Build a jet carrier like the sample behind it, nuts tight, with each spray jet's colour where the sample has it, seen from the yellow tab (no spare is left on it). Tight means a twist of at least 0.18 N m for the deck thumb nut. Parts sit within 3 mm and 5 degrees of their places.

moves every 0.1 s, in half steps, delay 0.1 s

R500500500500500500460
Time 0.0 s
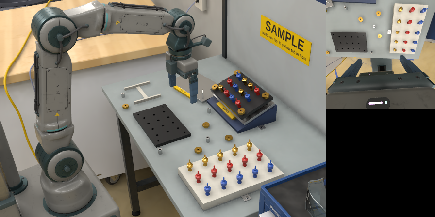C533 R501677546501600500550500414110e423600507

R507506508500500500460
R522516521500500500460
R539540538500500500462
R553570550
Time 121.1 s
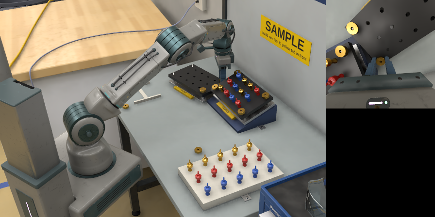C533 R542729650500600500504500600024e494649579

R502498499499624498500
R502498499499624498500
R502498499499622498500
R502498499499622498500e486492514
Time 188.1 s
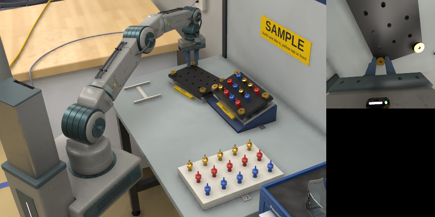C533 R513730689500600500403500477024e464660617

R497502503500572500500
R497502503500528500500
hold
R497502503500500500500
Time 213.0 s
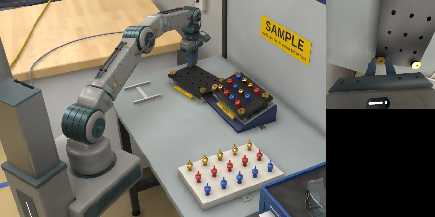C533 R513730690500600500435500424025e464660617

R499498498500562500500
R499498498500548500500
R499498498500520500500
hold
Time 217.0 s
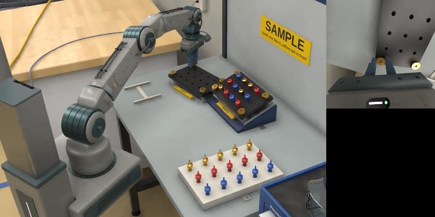C533 R514730689500600500435500424025e464660617

hold
hold
R500500500500498500511
hold
hold
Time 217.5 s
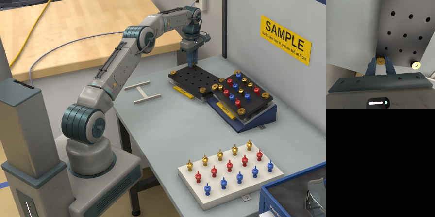C533 R514730689500600500435500424024e464660617

hold
hold
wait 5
R500480496
R502462488500500500495
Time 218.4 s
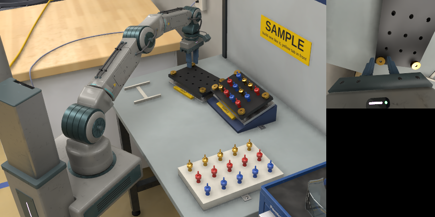C533 R513730689500600500435500424035e464660617

R504450455e496426463
R506456418e489392442
R511460388
R514470374
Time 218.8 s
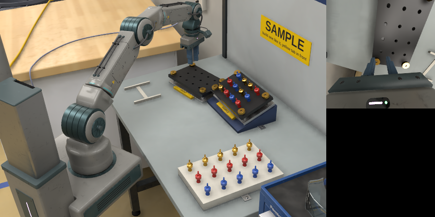C533 R514721681500600500435500424030e463647610

R520476367
R521480364
R523484365500500500500
R526486367
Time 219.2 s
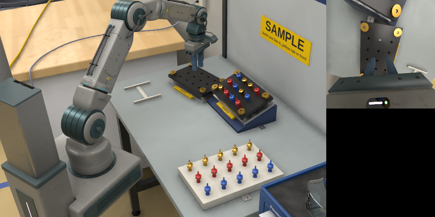C533 R518716654500600500435500424030e460627594

R528488366
R528490368499498503500
R531490369
R533492368
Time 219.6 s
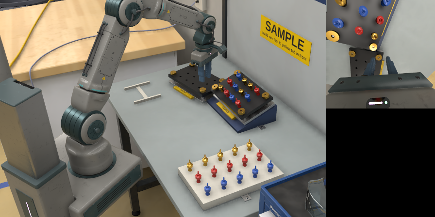C533 R524713626500600500436500423030e459617579

R535494367
R536496369
R538496370500500500500
R540496369
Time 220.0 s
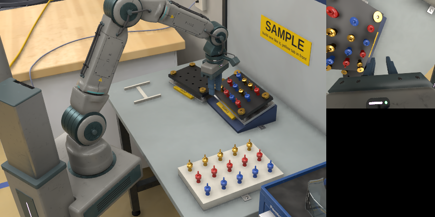C533 R531712598500600500436500423030e459612568

R543498371499498498500
R545500372
R545502372
R547504371
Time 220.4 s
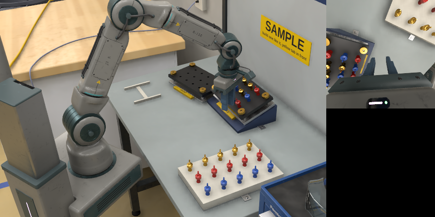C533 R540711571500600500437500422030e463611559

R550506372
R551508376
R554512377500498500500
R554516377
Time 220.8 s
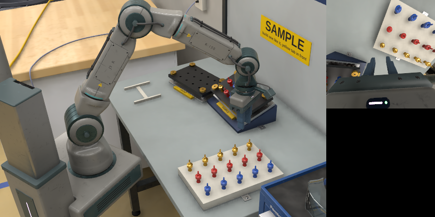C533 R550713545500600500437500422030e471615551

R553522381
R552526393
R540532423
R525532455
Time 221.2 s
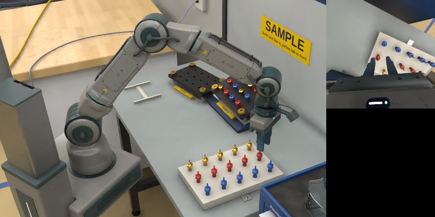C533 R562717520499600500438500422030e483623541

R510520483
hold
hold
hold
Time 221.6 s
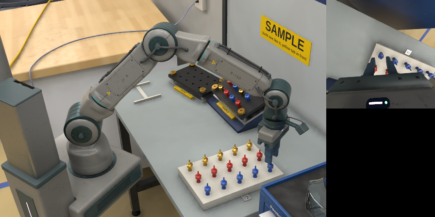C533 R565721514500600500438500422030e488627539

hold
hold
R499510498
R498522496
R499536498
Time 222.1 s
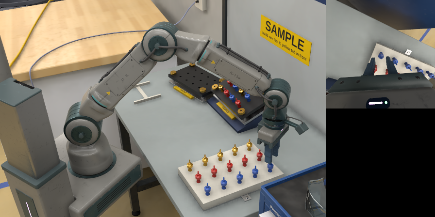C533 R565721515500600500438500422030e488627539

R500540500
R500536500
R500526500
R500514500
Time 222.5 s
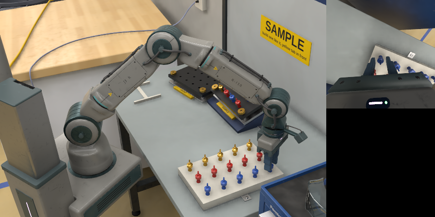C533 R565729514500600500438500422030e490630538

hold
hold
R500500500500500500470
hold
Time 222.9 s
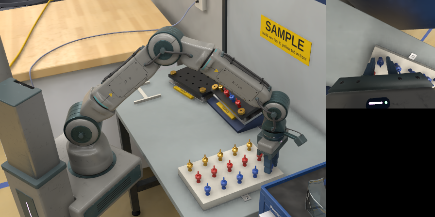C533 R565731514500600500438500422030e491631538

hold
hold
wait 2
R500476500
R499450503
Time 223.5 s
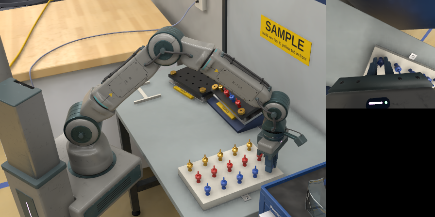C533 R565731514500600500438500422017e491631538

R492424512
R483412528
R468418560
R453434592
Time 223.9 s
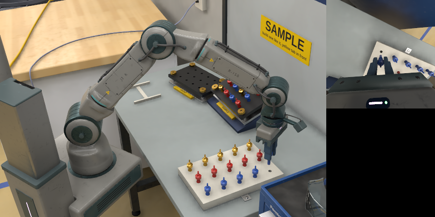C533 R563718517500600500438500422017e485625540

R444454613
R443466620e434458535
R444476624
R448482627
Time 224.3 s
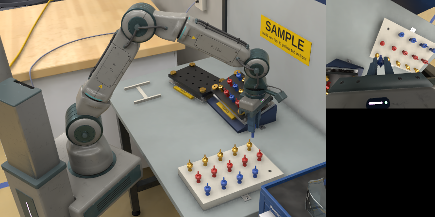C533 R553707538500600500438500422017e471615548

R450486628
R452490627
R455492628
R456496632
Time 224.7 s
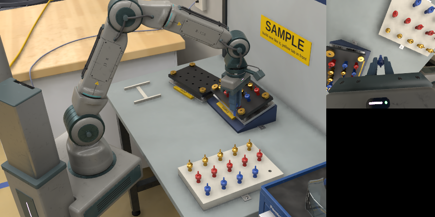C533 R542704564500600500438500422017e461610555

R458498631
R460500631
R461502632
R463504633
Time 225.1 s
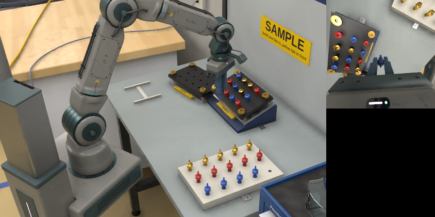C533 R533703592500600500438500422017e457610563

R465504633
R468508634
R470510633500500500500
R472512634
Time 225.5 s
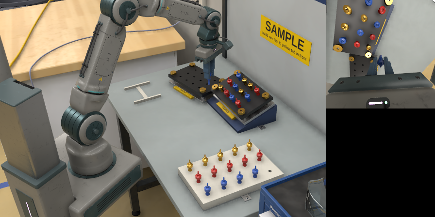C533 R525704620500600500438500422017e457613574

R475514635
R477516635
R479520634
R482524632
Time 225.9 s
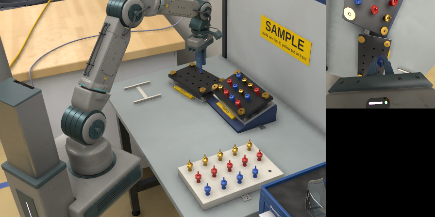C533 R520707648500600500437500422017e459623589

R486532626
R489538617
R493540585
R496536549
